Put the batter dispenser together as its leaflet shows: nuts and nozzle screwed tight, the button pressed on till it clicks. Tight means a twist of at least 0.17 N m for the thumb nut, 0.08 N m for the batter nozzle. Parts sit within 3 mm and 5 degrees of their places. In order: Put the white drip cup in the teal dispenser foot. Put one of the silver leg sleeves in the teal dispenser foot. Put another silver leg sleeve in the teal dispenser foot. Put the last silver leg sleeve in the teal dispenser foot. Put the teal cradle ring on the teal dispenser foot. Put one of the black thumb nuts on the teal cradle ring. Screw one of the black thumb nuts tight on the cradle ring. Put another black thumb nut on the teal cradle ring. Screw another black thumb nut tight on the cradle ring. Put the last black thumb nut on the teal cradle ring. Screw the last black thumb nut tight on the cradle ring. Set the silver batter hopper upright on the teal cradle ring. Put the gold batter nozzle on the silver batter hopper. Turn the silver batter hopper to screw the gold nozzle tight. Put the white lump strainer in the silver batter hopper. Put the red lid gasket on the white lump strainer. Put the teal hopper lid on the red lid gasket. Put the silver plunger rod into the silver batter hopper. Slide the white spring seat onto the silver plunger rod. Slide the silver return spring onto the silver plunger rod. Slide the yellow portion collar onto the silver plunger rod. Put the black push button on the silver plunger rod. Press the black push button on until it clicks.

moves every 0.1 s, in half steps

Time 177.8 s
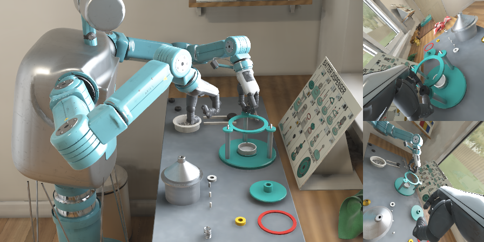C527 R504650543500600500579500561013t517527606i517567608m506543574e435631486 L544686630500600501469499595009t518471606i518436608m506456569e491660701

L498498496499612498500m500500497
L495500496499602498500m500500497
L496500497500584500500i501507497m500500497
L497500499500572500500
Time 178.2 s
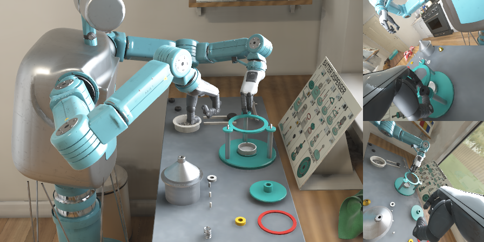C527 R504650543500600500579500561013t517527606i517567608m506543574e435631486 L544685629500600499537501593009t517471606i518436608m506456565e496652685

L497500499502560499500t500497499i501505498
L498500501502534499500t500499500i500501500m500500501
L498500501502502499500t500501500i500499500
L502500504502466499500t500501500i500498500
